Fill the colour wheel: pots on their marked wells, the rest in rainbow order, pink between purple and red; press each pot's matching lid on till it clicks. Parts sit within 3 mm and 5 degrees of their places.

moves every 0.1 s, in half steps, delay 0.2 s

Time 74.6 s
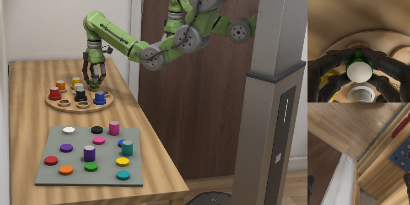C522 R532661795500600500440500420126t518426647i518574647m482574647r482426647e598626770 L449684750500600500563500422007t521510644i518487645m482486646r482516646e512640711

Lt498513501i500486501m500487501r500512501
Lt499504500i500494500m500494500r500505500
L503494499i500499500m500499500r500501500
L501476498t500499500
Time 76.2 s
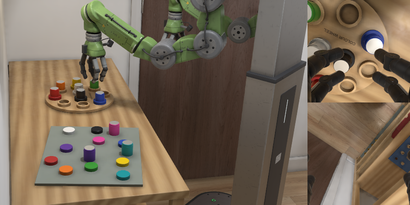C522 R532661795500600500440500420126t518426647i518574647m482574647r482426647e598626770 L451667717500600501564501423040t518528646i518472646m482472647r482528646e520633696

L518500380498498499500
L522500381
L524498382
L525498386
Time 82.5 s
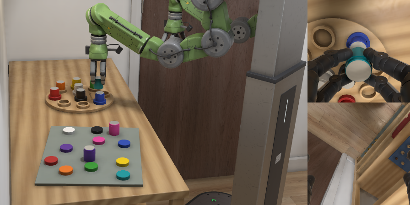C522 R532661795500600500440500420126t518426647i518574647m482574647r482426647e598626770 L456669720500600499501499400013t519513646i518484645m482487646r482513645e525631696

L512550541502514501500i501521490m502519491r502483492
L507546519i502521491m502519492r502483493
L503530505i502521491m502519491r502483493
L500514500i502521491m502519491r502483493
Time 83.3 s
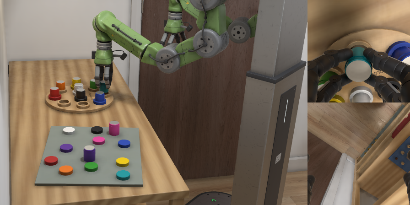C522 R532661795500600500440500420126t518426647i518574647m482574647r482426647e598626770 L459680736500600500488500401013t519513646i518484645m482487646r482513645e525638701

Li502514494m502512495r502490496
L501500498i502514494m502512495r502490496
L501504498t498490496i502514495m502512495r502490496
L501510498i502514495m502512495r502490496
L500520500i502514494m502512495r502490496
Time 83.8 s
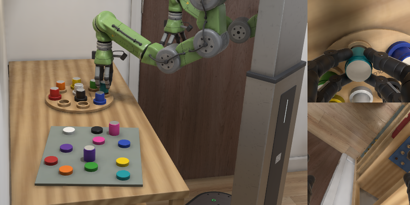C522 R532661795500600500440500420126t518426647i518574647m482574647r482426647e598626770 L459680736500600500487500401013t519513646i518484646m482487646r482513645e526638701

L502520501t499495498i501507497m501506498r501495498
L503514499t500500499i500501500m500501500r500499500
Lt500501500i500499500m500499500r500501500
Lt500501500i500499500m500498500r500501500
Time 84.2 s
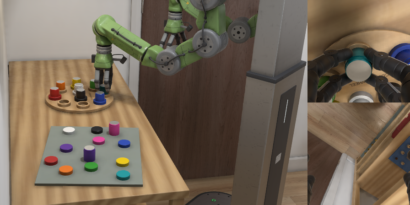C522 R532661795500600500440500420126t518426647i518574647m482574647r482426647e598626770 L459684736500600500487500401014t519514646i518484646m482486646r482514646e526640700

Lt499502500i500498500m500498500r500502500
Lt499503500i500498500m500497500r500503500
Lt499510500i500491500m500490500r500511500
Lt499514500i500486500m500486500r500515501
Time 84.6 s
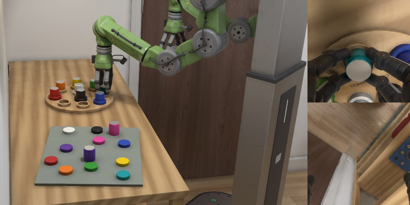C522 R532661795500600500440500420126t518426647i518574647m482574647r482426647e598626770 L459684736500600500487500401018t520516646i518482646m482485646r482515646e526641700

Li500491501m500489501
Lt499504500i500497500m500495500r500505500
Lt500499500i500502500m500499500
Lr500499500
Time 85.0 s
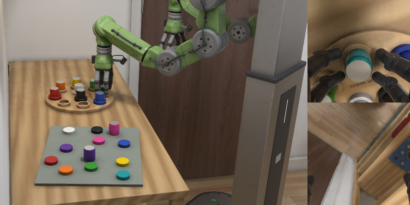C522 R532661795500600500440500420126t518426647i518574647m482574647r482426647e598626770 L459685735500600500487500401044t519530646i518470647m482472646r482529646e526641700

L503480499
L503456499
L501438496
L501430490500498500500
L499444464500496500500
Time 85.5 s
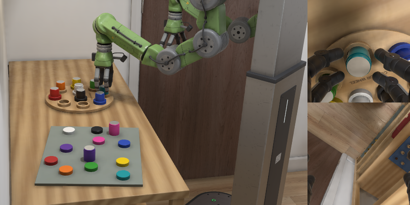C522 R532661795500600500440500420126t518426647i518574647m482574647r482426647e598626770 L459680735500600500487500401040t519528646i518472646m482472646r482528646e526639700

L496468432500494500500
L494488404498492499500
L493496389498492499500
L492502382499492497500
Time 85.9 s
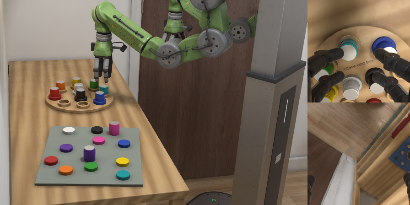C522 R532661795500600500440500420126t518426647i518574647m482574647r482426647e598626770 L459670728499600501490501401040t519528646i518472646m482472646r482528646e526633698

L492504382498492499500
L496502384498490499500
L498498384498490499500
L501498383498492499500
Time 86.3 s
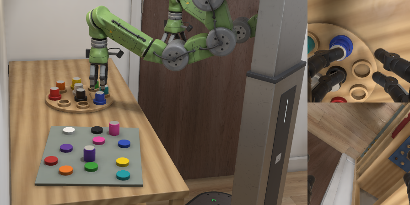C522 R532661795500600500440500420126t518426647i518574647m482574647r482426647e598626770 L457669704500600501496501400040t519528646i518472646m482472646r482528646e529632691

L503500384497492501500
L505500382497492501500
L507500383498492499500
L508500381498492499500
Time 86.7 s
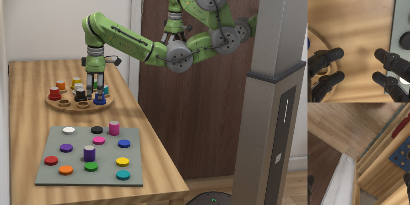C522 R532661795500600500440500420126t518426647i518574647m482574647r482426647e598626770 L457669680500600501502501400040t519528646i518472646m482472646r482528646e530631685

L507502383498490499500
L509502383497490501500
L510498382497492501500
L510496382498492499500
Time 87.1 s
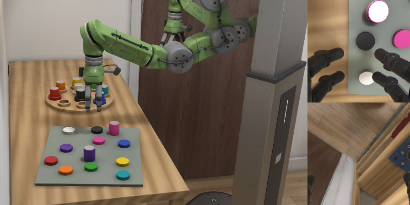C522 R532661795500600500440500420126t518426647i518574647m482574647r482426647e598626770 L458670655500600501509501400040t519528646i518472646m482472646r482528646e528630678

L509496383498492499500
L509498383497492501500
L507498383497492501500
L503508394497490501500
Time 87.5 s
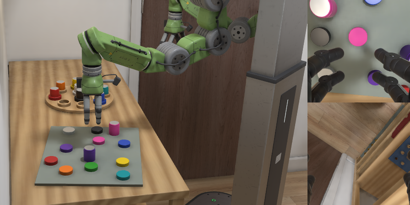C522 R532661795500600500440500420126t518426647i518574647m482574647r482426647e598626770 L459670631501600501515501401040t519528646i518472646m482472646r482528646e523628669

L502522413497492501500
L501530444497494501500
L500528473497496501500
L500516492
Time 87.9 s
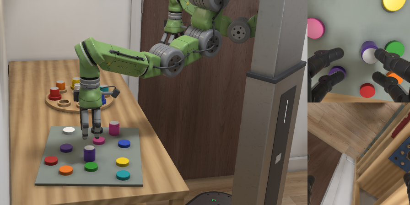C522 R532661795500600500440500420126t518426647i518574647m482574647r482426647e598626770 L460672609500600501521501402040t519528646i518472646m482472646r482528646e518626657

hold
L502498501
hold
hold
